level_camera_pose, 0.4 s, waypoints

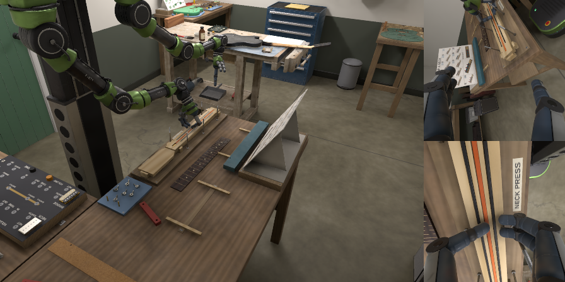R -101 876 1380, -1 100 -1, -87 -1 48, 13, tips 0 -16 130, 12 15 131, -12 15 131. L 56 738 1747, 7 52 -85, -27 83 49, 126, tips 0 75 145, 12 -74 147, -12 -74 147. Base. Camera 1787, 1 57 82, 100 -2 0
R475719595499600499413499548013t500500500i500500500m500500500 L514685687507552415473583549126t500500500i500500500m500500500 B500500500

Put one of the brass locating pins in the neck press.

R474704592501600500413501548013
